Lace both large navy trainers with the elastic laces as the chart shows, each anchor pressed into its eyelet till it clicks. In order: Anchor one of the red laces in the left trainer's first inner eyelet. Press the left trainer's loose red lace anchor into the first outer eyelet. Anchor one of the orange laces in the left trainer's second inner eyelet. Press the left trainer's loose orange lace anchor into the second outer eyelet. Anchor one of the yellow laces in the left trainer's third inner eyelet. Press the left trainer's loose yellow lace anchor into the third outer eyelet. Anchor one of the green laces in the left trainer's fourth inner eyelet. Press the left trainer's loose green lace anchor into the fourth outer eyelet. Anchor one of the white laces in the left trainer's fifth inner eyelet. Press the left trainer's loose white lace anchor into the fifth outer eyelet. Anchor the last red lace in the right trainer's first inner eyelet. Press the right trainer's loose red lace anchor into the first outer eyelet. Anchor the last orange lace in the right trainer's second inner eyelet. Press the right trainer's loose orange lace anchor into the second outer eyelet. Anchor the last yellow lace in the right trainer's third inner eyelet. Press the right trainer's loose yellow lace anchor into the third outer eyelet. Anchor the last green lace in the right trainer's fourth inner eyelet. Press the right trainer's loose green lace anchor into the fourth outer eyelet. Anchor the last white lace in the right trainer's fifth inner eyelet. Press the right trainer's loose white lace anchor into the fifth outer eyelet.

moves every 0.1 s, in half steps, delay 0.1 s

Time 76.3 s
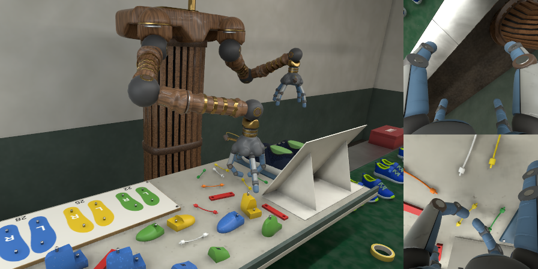C518 R550633527499600501599501512017t500482663i644500660m500518663r355500658e451543501 L639585703500600500421500438196t500610679i610500679m500390679r390500679e580556778

R497500502
hold
hold
hold
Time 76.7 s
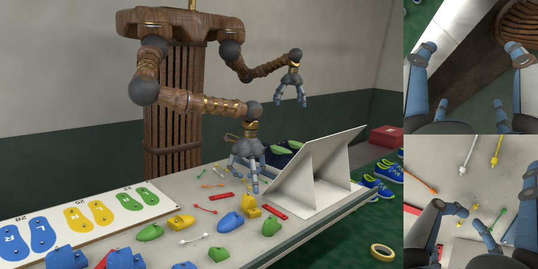C518 R550633527500600500599500512017t500482663i644500660m500518663r355500658e451543501 L639585703500600500421500438196t500610679i610500679m500390679r390500679e580556778

R498508501500496500500
R498518504502490499500
R498524504502488499500
R497522502500490500500
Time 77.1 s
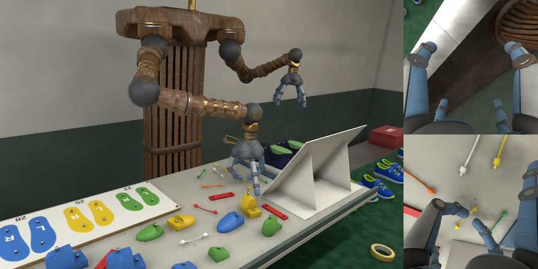C518 R550636527500600501599500517017t500482663i644500660m500518663r355500658e451544501 L639585703500600500421500438196t500610679i610500679m500390679r390500679e580556778

R497518502
R497512502
hold
hold
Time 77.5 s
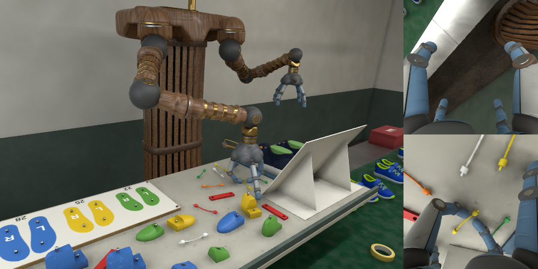C518 R550640528499600501598500520017t500482663i644500660m500518663r355500658e452546502 L639585703500600500421500438196t500610679i610500679m500390679r390500679e580556778

hold
Rt500505500i502500498m500495500
hold
R496498500t500505500m500495500
Rt500505500m500494500
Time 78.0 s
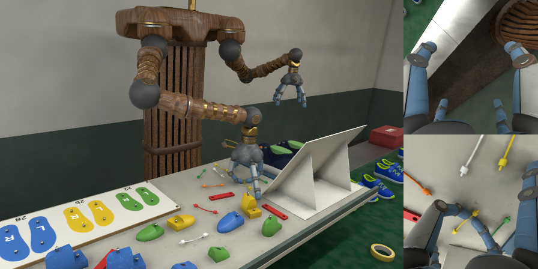C518 R550640528499600501598500520010t500486663i643500660m500515663r355500658e452546502 L639585703500600500421500438196t500610679i610500679m500390679r390500679e580556778

Rt500505500m500494500
Rt500505500m500494500
Rt500501499m500498498
Rt500503497i500500499m500495496r504500504
R497500499t500504497i496500503m500494495r507500506
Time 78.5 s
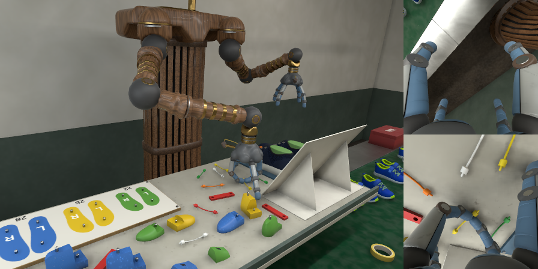C518 R550640528500600501598500520000t500491664i643500660m500509664r355500658e451546502 L639585703500600500421500438196t500610679i610500679m500390679r390500679e580556778

Ri494500505r508500506
Ri496500503r508500506
Ri497500503r508500506
Ri496500503r508500505
